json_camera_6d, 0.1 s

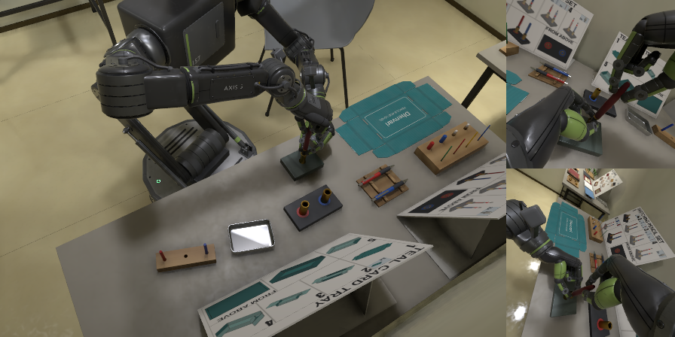R 143 -98 951, -3 54 84, 100 -4 6, 1, tips 16 34 124, 16 56 125, 6 44 65, -10 43 58, -21 41 52. L 145 -51 1028, -55 83 -5, -81 -51 30, 0, tips 15 -36 123, 17 -56 125, 7 -45 63, -10 -43 56, -22 -42 51. Base. Camera 1640, 3 -54 -84
{"right": {"position": [0.143, -0.098, 0.951], "rotation": [-0.070, -0.838, 0.542, 0.997, -0.045, 0.060], "gripper": 0.001, "thumb": [0.016, 0.034, 0.124], "index": [0.016, 0.056, 0.125], "middle": [0.006, 0.044, 0.065], "ring": [-0.010, 0.043, 0.058], "little": [-0.021, 0.041, 0.052]}, "left": {"position": [0.145, -0.051, 1.028], "rotation": [-0.222, -0.205, -0.953, -0.806, -0.511, 0.298], "gripper": 0.000, "thumb": [0.015, -0.036, 0.123], "index": [0.017, -0.056, 0.125], "middle": [0.007, -0.045, 0.063], "ring": [-0.010, -0.043, 0.056], "little": [-0.022, -0.042, 0.051]}, "base": [0.000, 0.000, 0.000]}

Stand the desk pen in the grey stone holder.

{"right": {"position": [0.143, -0.098, 0.951], "rotation": [-0.070, -0.838, 0.541, 0.997, -0.045, 0.060], "gripper": 0.000, "thumb": [0.017, 0.041, 0.122], "index": [0.017, 0.050, 0.124], "middle": [0.006, 0.045, 0.064], "ring": [-0.010, 0.043, 0.057], "little": [-0.021, 0.041, 0.052]}, "left": {"position": [0.145, -0.051, 1.028], "rotation": [-0.222, -0.206, -0.953, -0.806, -0.511, 0.298], "gripper": 0.000, "thumb": [0.017, -0.051, 0.118], "index": [0.019, -0.041, 0.118], "middle": [0.007, -0.045, 0.063], "ring": [-0.010, -0.043, 0.055], "little": [-0.021, -0.042, 0.050]}, "base": [0.000, 0.000, 0.000]}
